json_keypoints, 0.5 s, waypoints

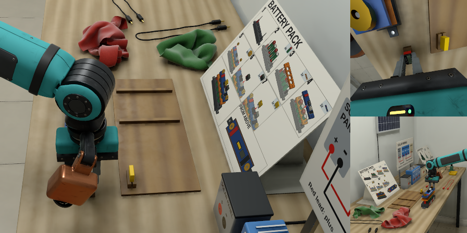R 623 -161 42, 0 0 -100, 100 3 0, 17. Camera 648 -741 719, 17 74 -65, 99 -13 11
{"arm": {"points": [622.9, -160.9, 162.0, 604.9, -161.7, 42.0, 641.6, -160.6, 42.1]}}

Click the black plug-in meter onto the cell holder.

{"arm": {"points": [610.6, -109.6, 255.0, 600.0, -110.2, 135.1, 620.2, -109.6, 135.0]}}
